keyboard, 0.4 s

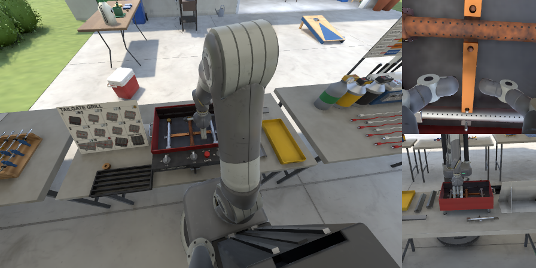R 7 682 491, 0 100 0, -13 0 99, 26, tips 0 -26 158, 30 125 157, 0 24 160, -30 122 159. Base. Head -15 55. Camera 774, 0 82 57, 100 0 0

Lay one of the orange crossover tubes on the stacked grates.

> x14 thumb 0 2 0 middle 0 -5 0 ring 0 -1 1
